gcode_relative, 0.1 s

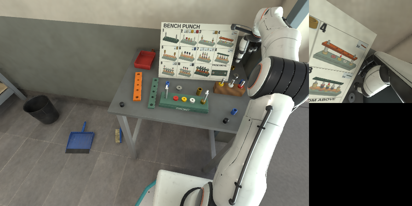R 843 -179 103, 1 -1 -100, 95 -31 1, 29, tips 21 41 177, 34 91 178, 9 92 178, -14 57 94, -30 55 84. Base. Camera 17 170 597, 62 12 -78, 19 -98 0

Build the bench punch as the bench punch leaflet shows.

G91 G1 X5.6 Y-2.3 Z-12.6 A0.0 B0.0 C0.0 S29.0
